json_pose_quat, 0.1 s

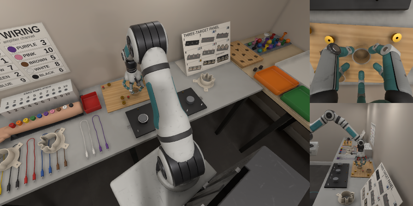R 627 -161 66, -1 0 -100, 91 41 0, 68, tips 0 -42 146, 40 -13 146, 25 34 146, -25 34 147, -40 -13 147. Base. Head -37 54. Camera 2 142 816, 47 -36 -81, -60 -80 0
{"arm": {"position": [0.627, -0.161, 0.066], "rotation": [0.003, -0.543, -0.840, 0.000], "gripper": 0.068, "thumb": [0.000, -0.042, 0.146], "index": [0.040, -0.013, 0.146], "middle": [0.025, 0.034, 0.146], "ring": [-0.025, 0.034, 0.147], "little": [-0.040, -0.013, 0.147]}, "base": [0.000, 0.000, 0.000], "head": [-0.643, 0.935]}

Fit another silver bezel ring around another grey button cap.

{"arm": {"position": [0.627, -0.161, 0.046], "index": [0.041, -0.013, 0.146], "middle": [0.025, 0.035, 0.146]}, "head": [-0.640, 0.933]}
